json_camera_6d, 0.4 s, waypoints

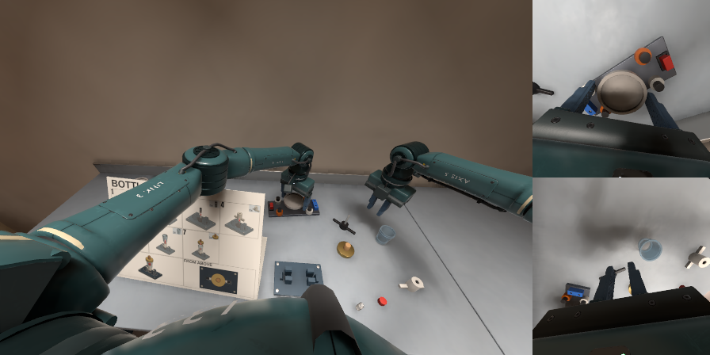R 359 102 582, 1 75 66, 54 55 -64, 24. L 108 88 684, 1 76 65, -74 -43 51, 88. Base. Head 15 41. Camera 569, 0 -75 -66
{"right": {"position": [0.359, 0.102, 0.582], "rotation": [0.844, -0.358, 0.400, 0.537, 0.550, -0.639], "gripper": 0.024}, "left": {"position": [0.108, 0.088, 0.684], "rotation": [-0.672, 0.484, -0.561, -0.741, -0.433, 0.513], "gripper": 0.088}, "base": [0.000, 0.000, 0.000], "head": [0.262, 0.717]}

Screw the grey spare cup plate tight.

{"right": {"position": [0.359, 0.102, 0.582], "rotation": [0.843, -0.358, 0.400, 0.537, 0.550, -0.640], "gripper": 0.024}, "left": {"position": [0.108, 0.088, 0.684], "rotation": [-0.261, 0.628, -0.733, -0.965, -0.168, 0.200], "gripper": 0.088}, "base": [0.000, 0.000, 0.000], "head": [0.262, 0.717]}
